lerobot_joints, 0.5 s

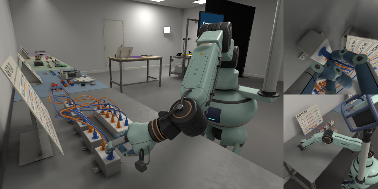R joints -25 64 59 -74 60 129, 707 124 77, 55 -63 -54, 23 -51 83, 16, tips 0 28 102, 11 3 143, -7 4 142. Torso joints 286. Base. Camera 876 538 390, -53 -80 -30, -84 55 1
{"j1.pos": -25.2, "j2.pos": 63.6, "j3.pos": 59.3, "j4.pos": -74.1, "j5.pos": 60.2, "j6.pos": 129.2, "grip.pos": 11, "thumb_x.pos": 0.0, "thumb_y.pos": 28.5, "thumb_z.pos": 102.4, "index_x.pos": 10.8, "index_y.pos": 3.1, "index_z.pos": 143.1, "middle_x.pos": -7.1, "middle_y.pos": 4.2, "middle_z.pos": 141.9, "t1.pos": 285.9, "forward.pos": 0.0, "left.pos": 0.0, "turn_left.pos": 0.0}

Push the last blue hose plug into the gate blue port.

{"j1.pos": -24.8, "j2.pos": 63.9, "j3.pos": 59.1, "j4.pos": -73.9, "j5.pos": 59.8, "j6.pos": 128.7, "grip.pos": 13, "thumb_x.pos": 0.0, "thumb_y.pos": 28.5, "thumb_z.pos": 102.3, "index_x.pos": -11.5, "index_y.pos": -6.4, "index_z.pos": 128.1, "middle_x.pos": 11.3, "middle_y.pos": -3.1, "middle_z.pos": 130.0, "t1.pos": 285.8, "forward.pos": 0.1, "left.pos": 0.1, "turn_left.pos": 0.0}
